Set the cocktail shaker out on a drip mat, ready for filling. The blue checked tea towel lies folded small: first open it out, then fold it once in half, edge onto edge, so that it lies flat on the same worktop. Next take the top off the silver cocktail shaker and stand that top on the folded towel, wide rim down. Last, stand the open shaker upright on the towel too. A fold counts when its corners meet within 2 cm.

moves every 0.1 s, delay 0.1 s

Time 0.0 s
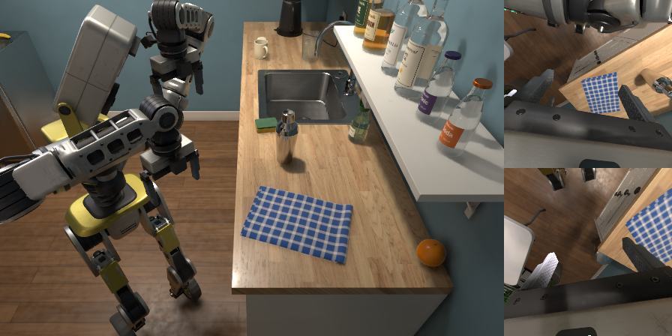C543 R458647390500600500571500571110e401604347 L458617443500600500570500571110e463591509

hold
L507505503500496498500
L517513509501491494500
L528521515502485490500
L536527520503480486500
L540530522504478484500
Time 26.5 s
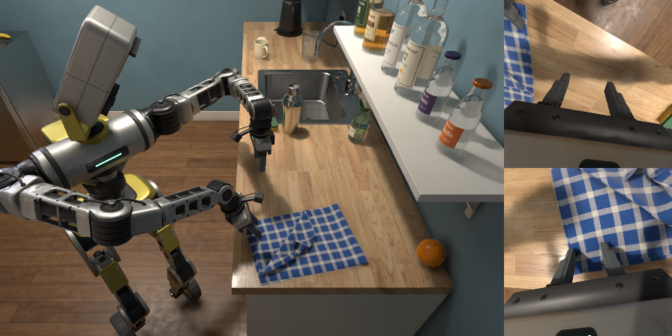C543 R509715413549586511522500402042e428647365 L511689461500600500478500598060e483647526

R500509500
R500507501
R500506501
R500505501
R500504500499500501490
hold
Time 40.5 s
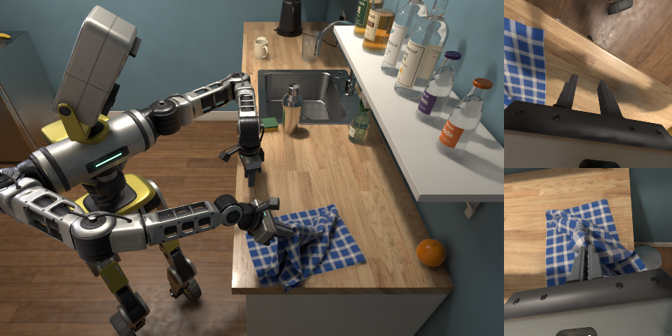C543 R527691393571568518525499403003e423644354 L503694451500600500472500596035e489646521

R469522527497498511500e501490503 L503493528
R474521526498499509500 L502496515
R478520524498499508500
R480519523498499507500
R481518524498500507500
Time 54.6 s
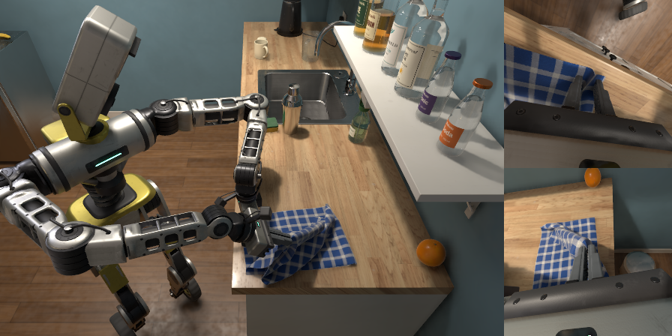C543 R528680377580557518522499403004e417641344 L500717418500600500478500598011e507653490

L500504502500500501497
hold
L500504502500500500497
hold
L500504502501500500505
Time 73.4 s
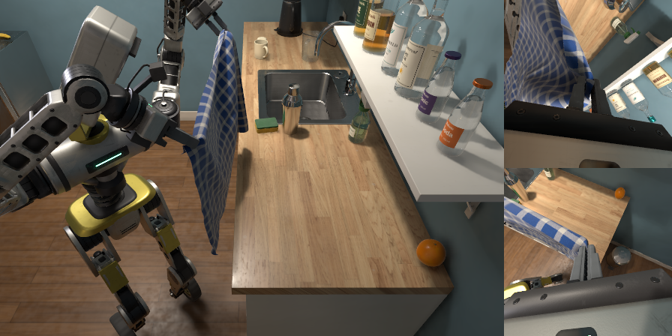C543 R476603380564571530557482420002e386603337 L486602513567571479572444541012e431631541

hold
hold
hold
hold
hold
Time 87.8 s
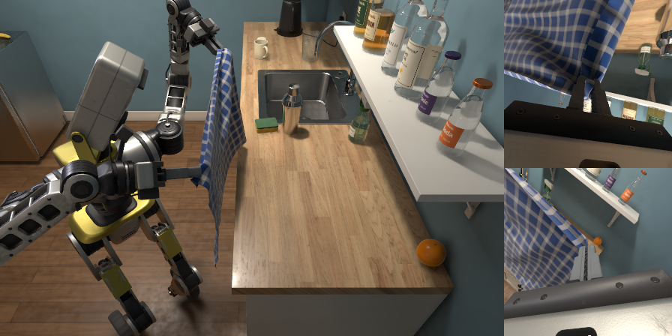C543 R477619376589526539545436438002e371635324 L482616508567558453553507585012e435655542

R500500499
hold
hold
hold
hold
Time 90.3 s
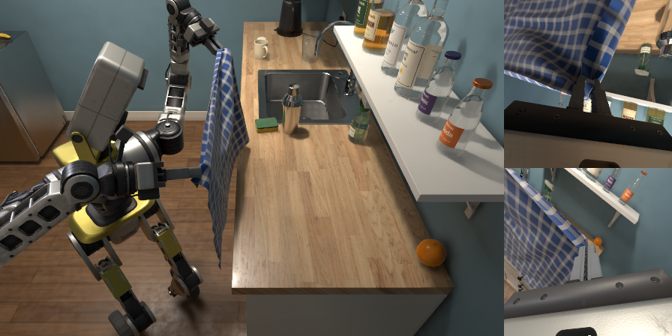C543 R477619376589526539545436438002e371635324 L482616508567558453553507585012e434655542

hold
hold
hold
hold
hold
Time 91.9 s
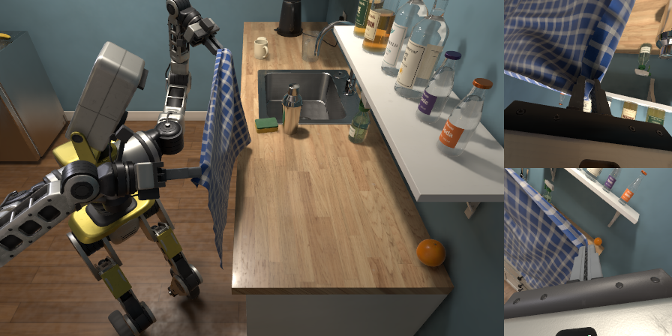C543 R477619376589526539545436438002e371635324 L482616508567558453553507585012e434655542

hold
hold
hold
hold
hold
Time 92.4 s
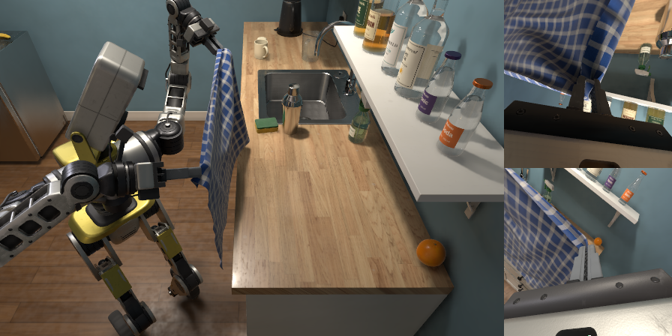C543 R477619376589526539545436438002e371635324 L482616508567558453553507585012e434655542

hold
hold
hold
hold
hold
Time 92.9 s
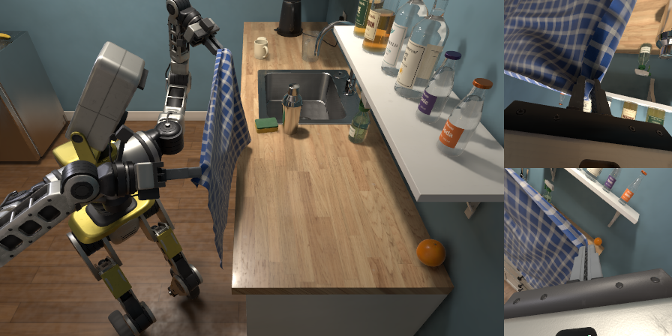C543 R477619376589526539545436438002e371635324 L482616508567558453553507585012e434655542

hold
hold
hold
hold
hold
hold
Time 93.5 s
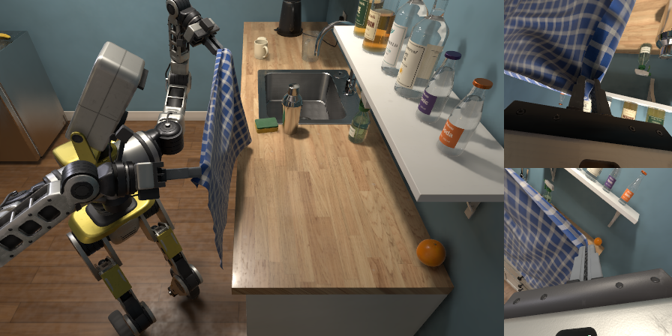C543 R477619376589526539545436438002e371635324 L482616508567558453553507585012e434655542

hold
hold
hold
hold
R511508500 L510509501500499499500
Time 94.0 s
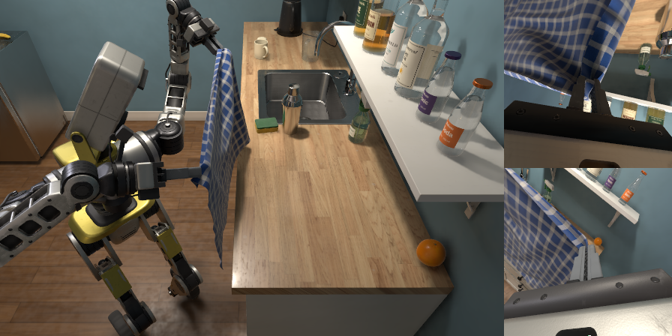C543 R477619376589526539545436438002e371635324 L482616508567558453553507585012e434655542

R523517500500500500500 L520520501500499498500
R533524500501500501500 L529528502499499497500
R536527500501500501500 L532531502500499496500
R537528501501500500500 L533531502500499496500e512534499
R538529501501499500500 L533531502500499497500e507533498
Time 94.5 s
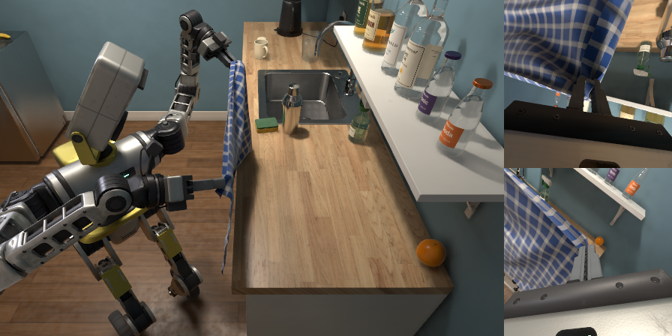C543 R495632377588526540547437438002e383640325 L498631508571553454552504585012e442670543

R538528500 L534531502500498497500e508530496
R538527500 L534530501500499497500e505527496
R537525500498502497500 L533529501501500500500e503518497
R536524500497505494500 L532527502502500504500e506508498
R537522499496507492500 L533525501502501507500
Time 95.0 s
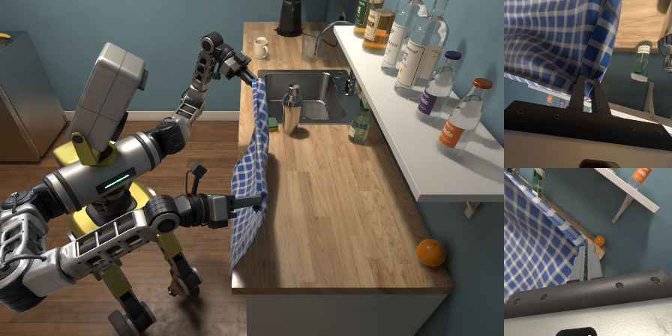C543 R513644377589523538543435438002e398647330 L513645509572554455551503586012e445682541

R537521498495507491500 L533525501502501508500
R537521499495506491500 L534525501502501508500
R536521499495506491500 L534524500502501508500
R536521499495507491500 L534524500502501509500
R536519499495507491500 L533523501502501508500
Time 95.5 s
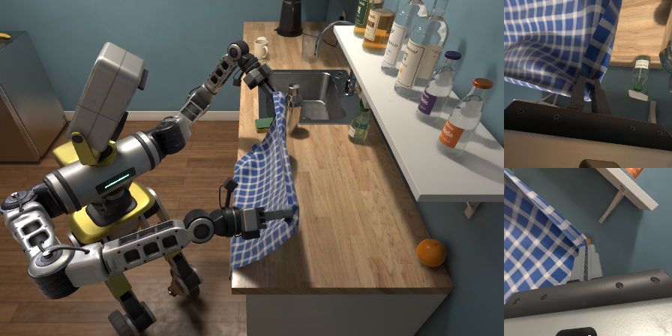C543 R532655377596511527526424440002e411655339 L531658509561565455553508585012e452678541

R532517498496506492500 L529520501501501507500
R526514499496505493500 L524517501501501506500
R515509498 L514510500
R505503498499502498500 L505504500501500501500
R500499499 L500500501
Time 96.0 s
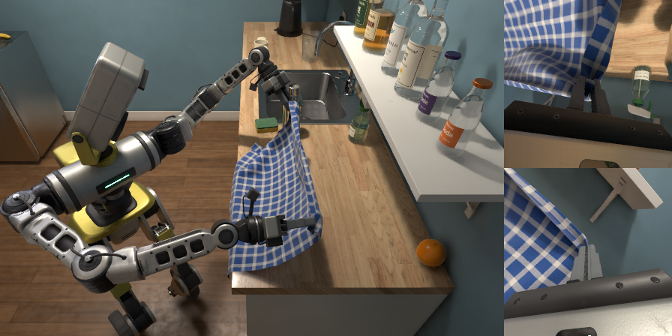C543 R542661377598503520514419443002e419667348 L541665509555571455553511584012e458675539

hold
hold
hold
hold
hold
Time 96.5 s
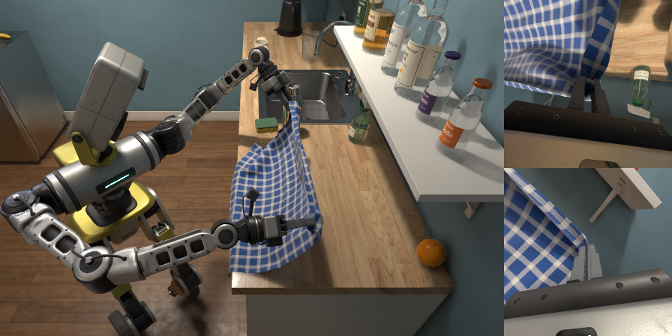C543 R542661377598503520514419443002e419667348 L541665509555571456553511584012e458675539

hold
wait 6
R505501500 L512503501504498498500
R511501501501500500500 L525506501508496496500
R515502502 L534509501511495495500
R515503503 L537510501513494494500
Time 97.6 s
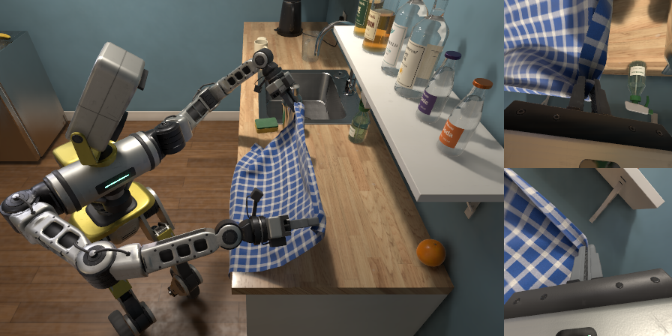C543 R546662378598503520514419442002e422664352 L549667509560572465550500587012e461673538

R513505504500500500500 L538512501513494493500
R511508504501499500500 L538514502513494494500
R507513505 L535517502510496498500
R503519506501499501500 L533519501507498503500
R499527508501499501500 L531522501504499508500
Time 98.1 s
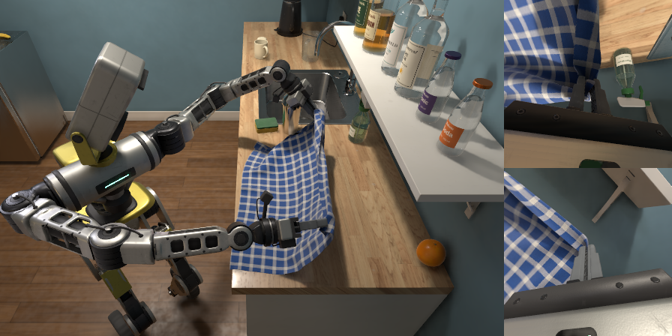C543 R551668380598503521515420442002e426663360 L569675510565574485543481588012e471668534

R495530509501499500500 L529525501502500510500
R492532508501499500500 L526527501502500511500
R491532509502499500500 L524528501502500510500
R491532510505499503500 L523528502503500508500
R491532511508500507500 L522529503504499505500
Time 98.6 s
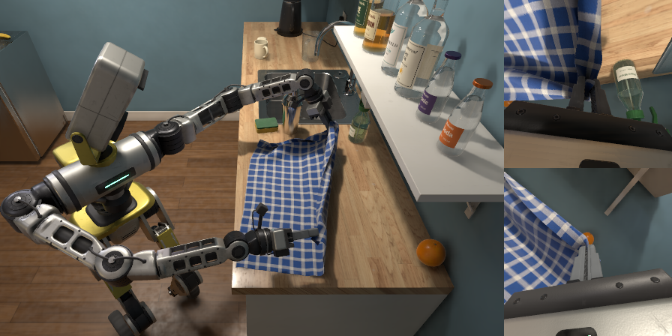C543 R547685385597505523518423439002e423683358 L583690511550586488546486588012e487666523

R490532512512501512500e494517499 L520529503505499502500
R490532513515501515500e496512500 L518529504505499500500
R491530513516501516500 L517528504505498499500
R491530514516501516500 L516528503505498499500
R491527513515501514500 L514526503505499499500
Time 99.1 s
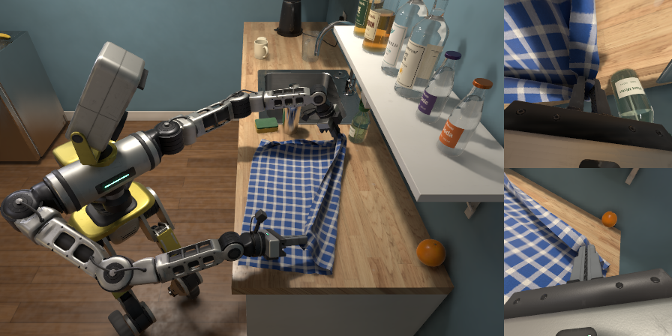C543 R542703393593525525535452420002e421691358 L593707513549587498544478587012e494666515

R492522511512501512500 L511522503504499499500
R495513506507501507500 L507513502
hold
R500500500
L499499500501500500500
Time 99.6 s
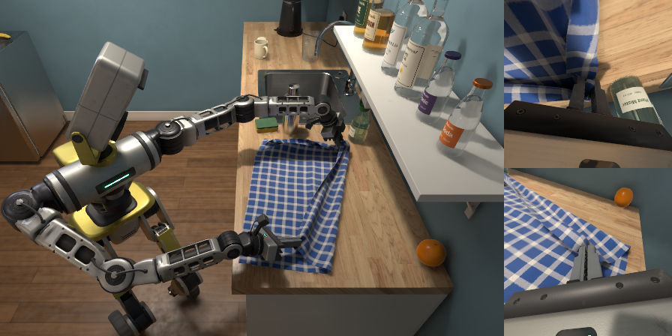C543 R540707395591531527537462416002e421693359 L596711514550587500543475587012e496667512

hold
L500500500
hold
hold
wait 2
R500504500 L500504499500500500510
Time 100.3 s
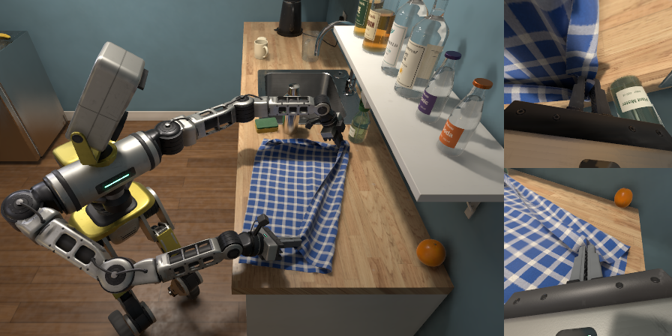C543 R540707395591530527537462416002e421693359 L596711514550587501543474587012e496667513

R500507500500500500523 L500507499500500500528
R500506500
R500502500500499500540 L500499501500500500510
R500497500500499501540 L500494500
R499492500500500501540 L500490500
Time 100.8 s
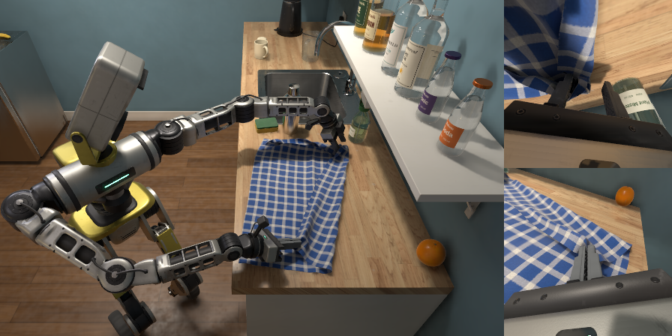C543 R540709395591531527538462416002e421693359 L596712514550587501543474587050e496668513

R493486501501500500540 L497482500
R485482499 L493475499500501500494
R479481496500501501500 L490472495500502500500
R475482494501503503500 L487474489502506501500
R468487489504508511500 L484482475508517502500
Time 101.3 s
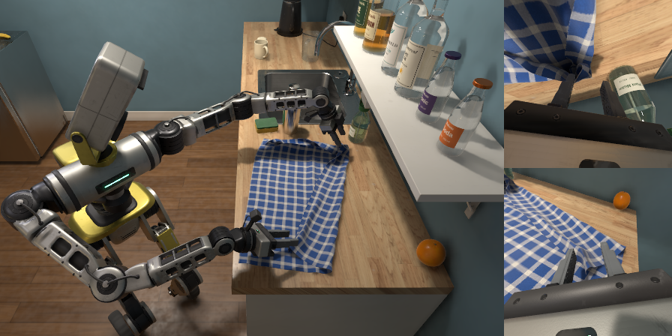C543 R532700393591532526537463415042e416695352 L592700511549587500547474584044e494666516

R460493481506514518500 L481490461514528503500
R455496476507517522500 L479496452516534504500
R453498475507518523500 L479499450516535504500
R452498475507518523500 L479499449516535504500
R451499475507518523500 L479499449516535505500
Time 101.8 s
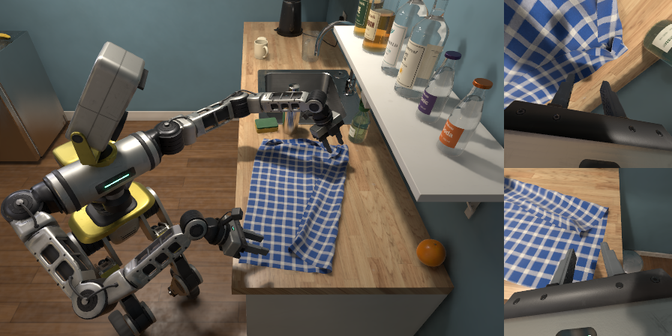C543 R508697382578562506520485403042e410693343 L581697487543590498585461535044e493666516

R450498476508518524500 L478499449516535504500
R452498478508517523500e498492494 L478499449514536504500e510497487
R460498482506514519500e496486490 L478499449513536504500
R470499487504510514500e496487491 L479498448512536503500
R484499492502506508500e499492496 L478500449512537503500
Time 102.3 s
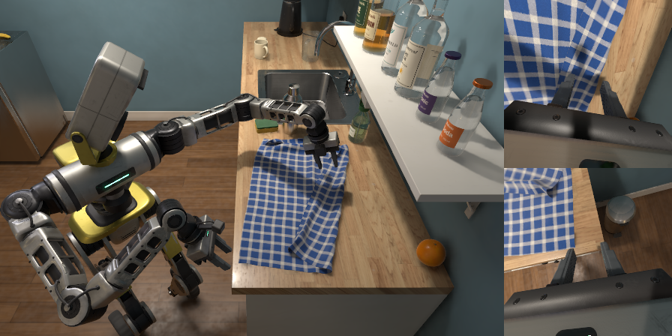C543 R486696371553585497495499400042e407687337 L569696460535594496587466465044e499665508

R495500499501502504500e501497500 L478499450512537504500
L479499449512537504500
R500500500 L479498449511537503500
L478498449509537503500
L478498449508537503500
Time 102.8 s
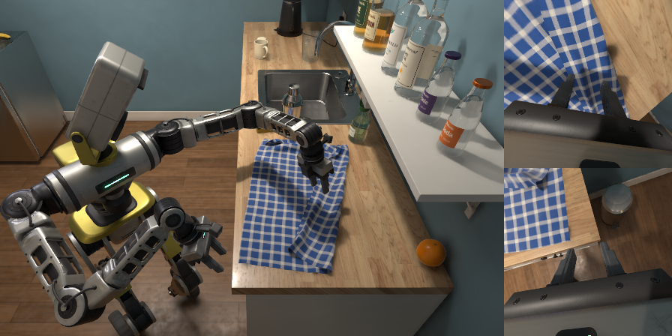C543 R485696370550587496493500400042e407686337 L556695430525597495538485409044e506663493

L479498449508538502500e509492466
L479498449507538502500
L479499451507538503500
L481502454507536503500
L486507461505525501500
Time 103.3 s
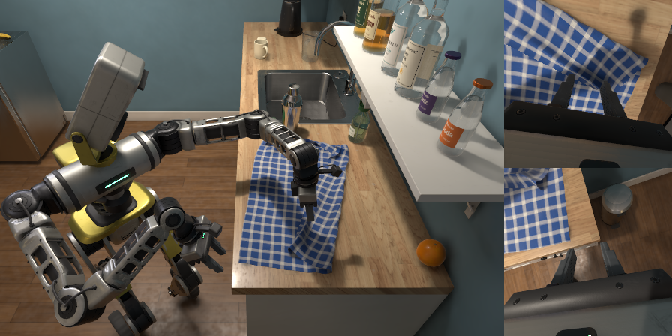C543 R485696370550587496493500400042e407686337 L547695406517598494477498403044e510660474

L491511468502513500500
L496515475
L499517481500501500500
L500512489
hold
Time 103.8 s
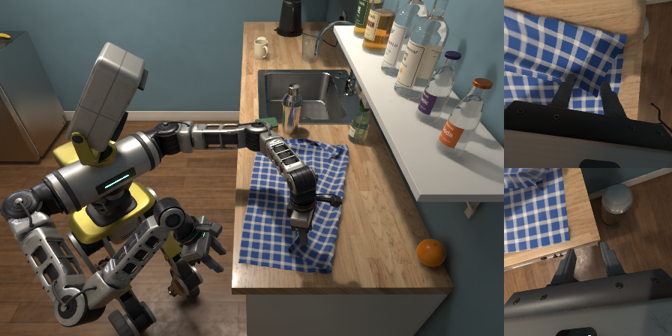C543 R485696370550587497493500400042e407686337 L544702394516599494466500406044e510663463

hold
hold
L500508504500504501500
L500516507501509503500
L500521508501509503500
L500520506501506502500
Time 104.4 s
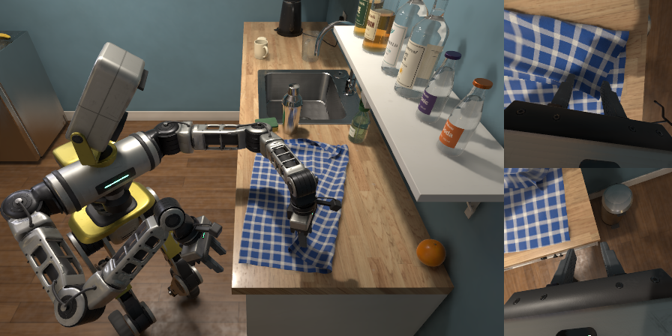C543 R485696370550587497493500400042e407686337 L544708396513599494457500409044e510665465

L499519503
L500516501500501500500
L500509500
L500503500
hold
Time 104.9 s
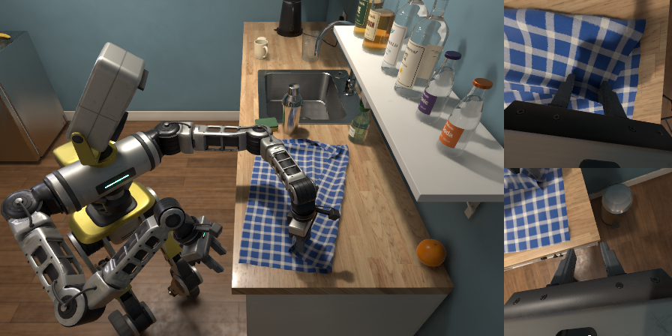C543 R485696370550587497493500400042e407686337 L544714397512599494455500411044e510668467

hold
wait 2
L500505501
L501509501
L501508501
hold
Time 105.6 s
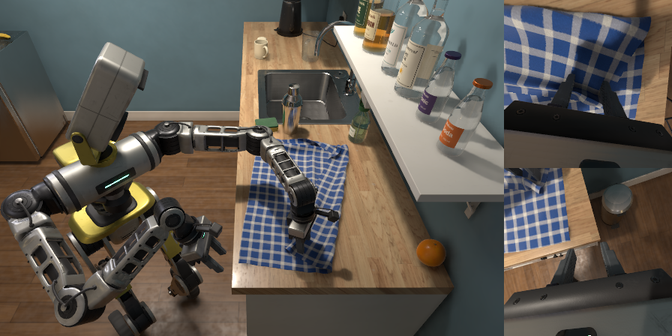C543 R485696370550587497493500400042e407686337 L544716397512599494455500411044e510669467

L500501500
L500502500
hold
L500503500500500500490
hold
L500503500500500500497
hold
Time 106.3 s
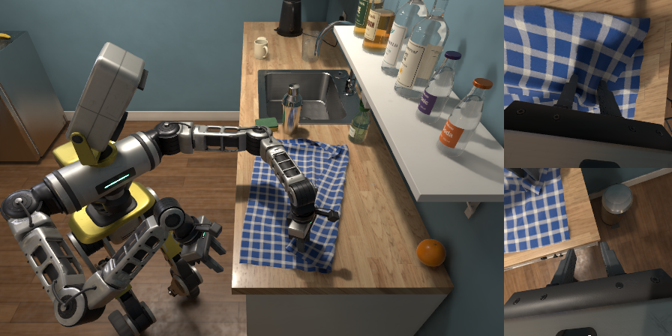C543 R485696371550587497493500400042e407686337 L544716397512599493455500411031e510669467

L500503500500500500490
hold
L500503499501500500490
hold
L500503499500500500496
